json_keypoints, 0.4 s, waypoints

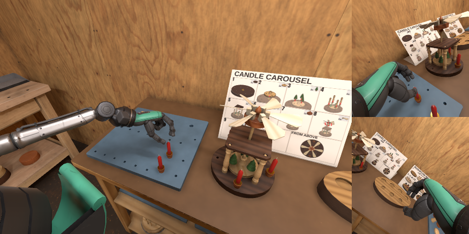R 390 -391 331, 24 9 -97, 92 31 26, 32, tips 15 23 124, 24 71 125, 6 70 125, -10 40 66, -21 39 60. L 420 346 121, 17 -46 -87, -95 18 -27, 26, tips 15 -27 124, 23 -67 125, 6 -68 125, -10 -40 66, -21 -39 60. Base. Head 36 32. Camera 107 53 510, 64 50 -58, 59 -80 -5
{"right": {"points": [361.0, -402.1, 447.1, 365.7, -398.8, 324.4, 413.7, -382.7, 337.9], "thumb": [15.3, 23.1, 123.9], "index": [24.0, 70.7, 125.3], "middle": [5.9, 70.3, 124.7], "ring": [-9.7, 40.0, 66.4], "little": [-21.0, 38.9, 59.7]}, "left": {"points": [399.7, 400.3, 225.7, 398.0, 349.7, 114.6, 441.3, 341.5, 127.0], "thumb": [15.3, -26.6, 124.3], "index": [23.5, -67.2, 125.1], "middle": [6.3, -67.5, 125.1], "ring": [-9.9, -40.4, 65.9], "little": [-21.2, -39.1, 59.6]}, "base": [0.0, 0.0, 0.000], "head": [0.636, 0.557]}

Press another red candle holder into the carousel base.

{"right": {"points": [351.8, -424.7, 449.0, 356.3, -422.8, 326.3, 404.4, -406.6, 339.5], "thumb": [15.5, 23.2, 123.9], "index": [24.2, 71.0, 125.4], "little": [-21.6, 38.8, 59.7]}, "left": {"points": [400.0, 400.6, 225.7, 398.3, 349.9, 114.6, 441.7, 341.8, 127.1], "index": [24.2, -67.7, 125.8], "middle": [6.3, -67.7, 125.7], "ring": [-10.0, -40.8, 65.8], "little": [-20.6, -38.9, 59.2]}, "base": [-0.1, 0.0, 0.000]}
